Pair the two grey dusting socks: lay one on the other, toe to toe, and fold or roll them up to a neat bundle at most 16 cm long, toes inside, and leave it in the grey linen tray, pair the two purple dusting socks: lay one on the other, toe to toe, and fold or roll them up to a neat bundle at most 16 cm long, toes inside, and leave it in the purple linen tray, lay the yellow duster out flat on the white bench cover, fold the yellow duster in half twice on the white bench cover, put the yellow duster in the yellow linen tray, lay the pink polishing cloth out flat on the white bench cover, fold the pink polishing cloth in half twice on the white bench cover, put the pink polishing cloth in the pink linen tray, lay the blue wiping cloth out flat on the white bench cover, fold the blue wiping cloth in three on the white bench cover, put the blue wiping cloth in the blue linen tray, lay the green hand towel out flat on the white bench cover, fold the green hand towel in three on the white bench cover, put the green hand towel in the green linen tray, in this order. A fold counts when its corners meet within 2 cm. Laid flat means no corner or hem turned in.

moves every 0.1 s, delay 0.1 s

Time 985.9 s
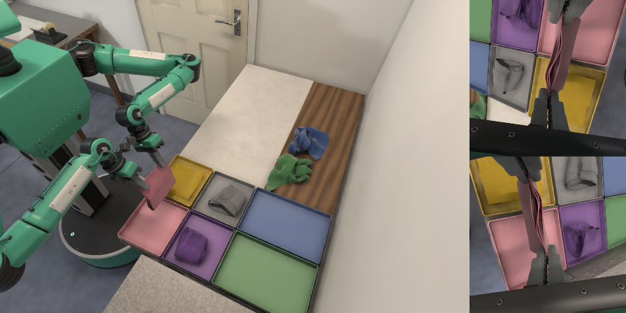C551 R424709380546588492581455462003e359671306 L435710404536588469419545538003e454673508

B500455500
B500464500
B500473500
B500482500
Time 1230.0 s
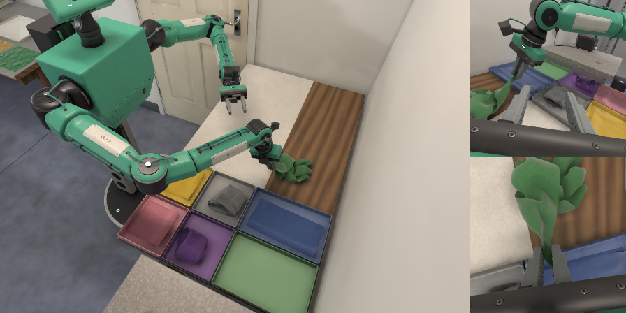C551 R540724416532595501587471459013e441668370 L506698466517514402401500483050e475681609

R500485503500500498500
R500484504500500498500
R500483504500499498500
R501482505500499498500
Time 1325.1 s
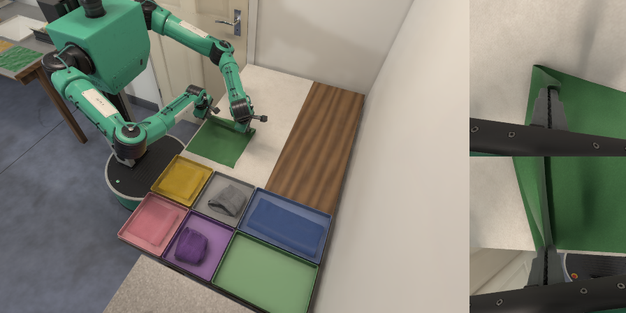C551 R472742507517591537461540417002e415675409 L519741483517591537461540417002e487685554

R496506496504500498500 L498507497504500498500
R496510493506500498500 L497510495506500497500
R496511492506500497500 L497511495506500496500
R496511493506500497500 L497512496506500496500
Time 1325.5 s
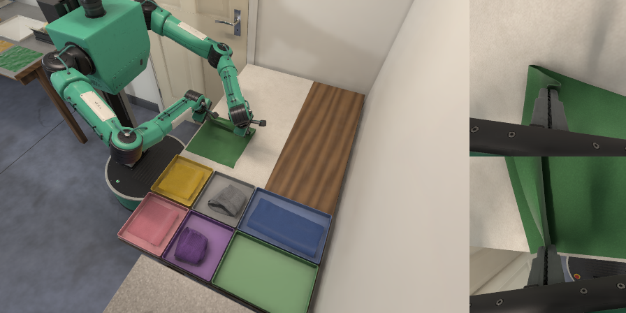C551 R471746505520588543462547420002e410679405 L518745482520588543463548421002e484686548

R495510495506500497500 L497511498505500497500
R496508496505500498500 L498509498504501498500
R498506497504500498500 L498506499503501498500
L499503500
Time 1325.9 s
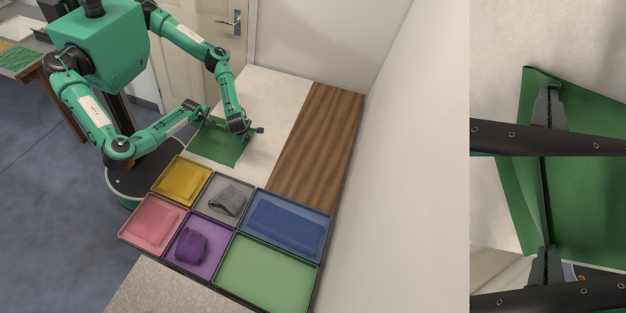C551 R470749503523584548464554424002e405683402 L517749480523584548463553424002e482687544

R499501500 L499500501501500499500
R499499501
hold
hold
hold
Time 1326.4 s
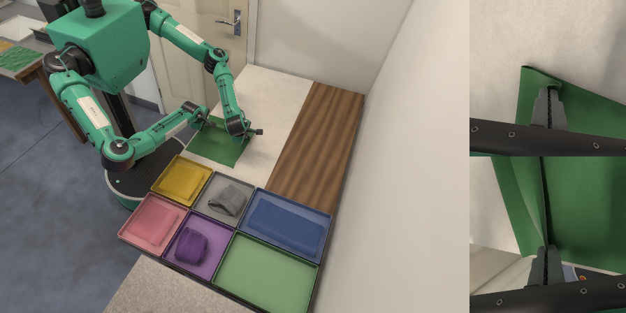C551 R469750502523584550464555424002e403684401 L517750480524583550464555425002e481687542

R500499502
hold
hold
hold
R500498503500500500514 L500498502500500500515
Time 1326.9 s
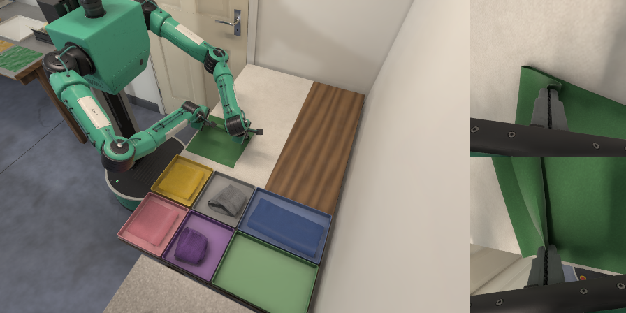C551 R470750502523584549464555424002e404684402 L517750480524584550464555425002e481687542

R500497504500500500518 L501497503500500500518
R501496505 L501496505
R502496505500500500509 L501496505500500500510
R502496505 L501496506
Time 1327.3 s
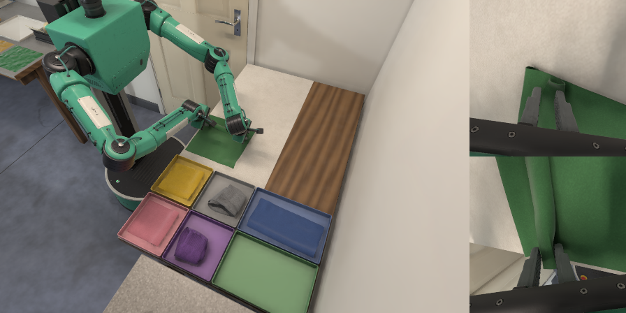C551 R470749504523584550464555424029e404684402 L518749481524583550464555425029e482687543

R501496505 L501496506
R500497504
hold
hold
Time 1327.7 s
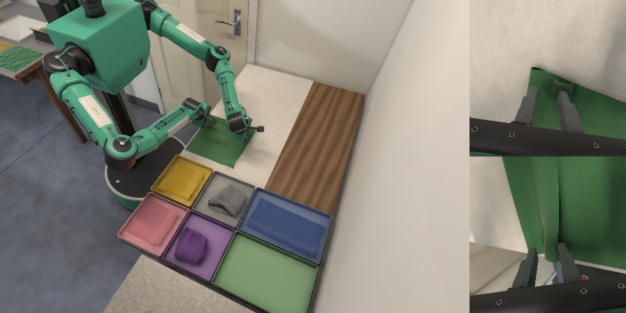C551 R471748505523584550464555424029e406684403 L518748483524584550464555425030e483687545

hold
R500499501495500502504 L499498500495500502504
R500498502491500504510 L499498500491500504510
R501498503487500506500e524482516 L500499501487500506500
R500499502485500507506 L499500502485500507506
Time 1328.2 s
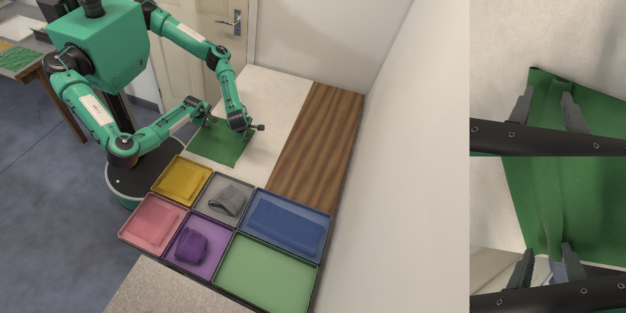C551 R471748505521587544463549421039e409682405 L518747482521587544463549421040e484687548

R500500501484500507500 L499500502484500508500
R499501501483500508505 L499501501483500508504
R499502499482500508500 L499502500483500509500e506508527
R498502499482500508500 L499503499483500508500e504509526
